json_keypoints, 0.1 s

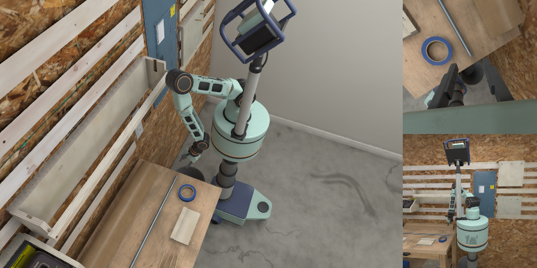R 233 347 205, 38 28 -88, 90 -33 29, 44. Camera -110 1159 1642, 18 -59 -79, -93 -36 5
{"arm": {"points": [187.5, 313.6, 310.8, 204.4, 357.2, 195.7, 262.0, 336.4, 214.1]}}

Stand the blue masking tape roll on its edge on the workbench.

{"arm": {"points": [147.6, 347.2, 275.9, 163.6, 407.6, 169.2, 218.2, 386.4, 182.2]}}
